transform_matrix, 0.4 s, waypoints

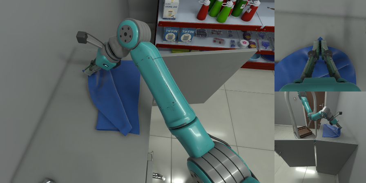R 1140 54 972, 47 61 -64, 80 -60 1, 3. Camera 779 86 1369, 39 -26 -88, -61 -79 -4
matrix: 0.385 0.797 0.465 1.140 0.517 -0.604 0.607 0.054 0.765 0.007 -0.644 0.972; gripper: 0.003

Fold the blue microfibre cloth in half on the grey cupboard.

matrix: 0.385 0.799 0.463 1.115 0.517 -0.602 0.609 -0.009 0.764 0.005 -0.645 1.000; gripper: 0.000
